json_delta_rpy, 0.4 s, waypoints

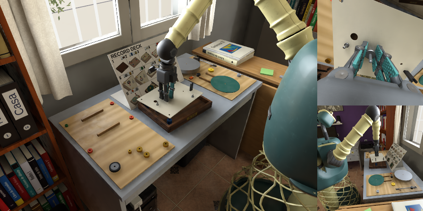R 642 -65 117, 0 0 -100, -39 -92 0, 23. Base. Camera 383 780 734, 26 -75 -61, -95 -33 -1

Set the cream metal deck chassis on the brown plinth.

{"arm": {"position": {"x": -13.7, "y": -23.7, "z": -13.4}, "rotation": {"roll": -0.6, "pitch": 0.3, "yaw": -7.5}, "grip": 0.00}, "base": {"forward": 0.2, "left": 0.0, "turn_left": 0.0}}
